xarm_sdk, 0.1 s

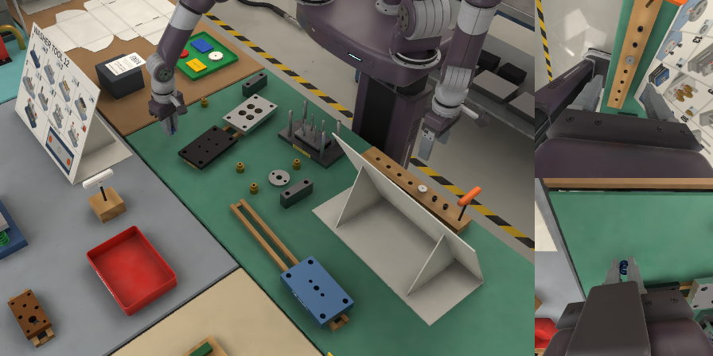R 558 -259 891, 1 -1 -100, -98 -19 -1, 15. L 143 359 1032, 0 0 -100, 99 10 0, 72. Base. Camera 1082 843 1974, -43 -52 -74, -78 63 0
right.set_servo_cartesian([558.4, -259.3, 891.3, -179.6, -0.4, -78.8])
right.set_gripper_position(139)
left.set_servo_cartesian([142.7, 359.0, 1032.3, -179.9, 0.0, 96.0])
left.set_gripper_position(650)
base.move(0.0, 0.0, 0.0)

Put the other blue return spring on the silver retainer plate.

right.set_servo_cartesian([535.0, -222.0, 911.0, -180.0, 0.0, -75.2])
right.set_gripper_position(0)
left.set_servo_cartesian([142.3, 359.8, 1032.1, -180.0, 0.1, 96.0])
base.move(-0.1, 0.0, 0.0)
